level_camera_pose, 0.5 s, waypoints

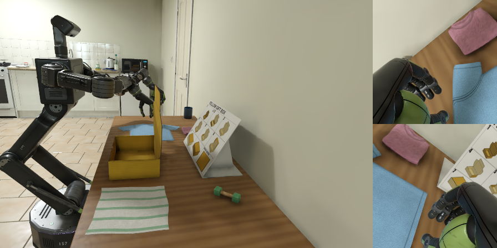R -214 355 1301, 0 100 0, 100 0 9, 26, tips 16 27 124, 21 66 125, 4 69 125, -12 69 122, -28 71 109. L -183 337 1565, -1 100 0, -98 -1 -21, 26, tips 15 -26 124, 21 -67 125, 4 -67 125, -12 -68 122, -27 -70 109. Base. Camera 511, 2 29 96, 100 -5 0
R446589575500600500600500509026t500500500i500500500m500500500r500500500l500500500 L454584641499600500402499479026t500500500i500500500m500500500r500500500l500500500 B500500500

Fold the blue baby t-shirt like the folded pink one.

R481607580500600500600500501028t499498501i500502501m500500501 L486606641500600500402500479025m500499500
